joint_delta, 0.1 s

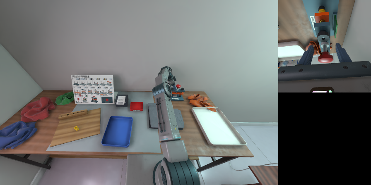R joints -6 72 -45 39 9 71 82, 760 -215 955, -3 -57 -82, 100 -6 0, 57. Torso joints 535. Base. Head 0 42. Camera 7 150 1554, 74 0 -67, 0 -100 0

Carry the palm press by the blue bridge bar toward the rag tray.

R508508502495501494500499
